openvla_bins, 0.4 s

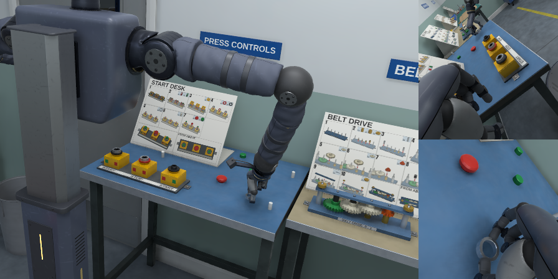R 140 201 1345, -8 92 38, 1 -38 93, 16, tips 17 25 107, 17 67 108, 7 45 63, -10 42 56, -22 42 51. L -567 -130 1598, 14 96 25, -85 -1 53, 19, tips 15 -23 125, 15 -70 125, 6 -43 74, -10 -41 66, -22 -39 59. Camera 700, 8 -92 -38

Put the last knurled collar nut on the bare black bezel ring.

124 112 123 128 128 128 2 128 128 128 128 128 128 128 128 128 128 128 128 128 128 128 128 128 128 128 128 128 51 128 128 128 128 128 128 128 128 128 128 128 128 128 128 128
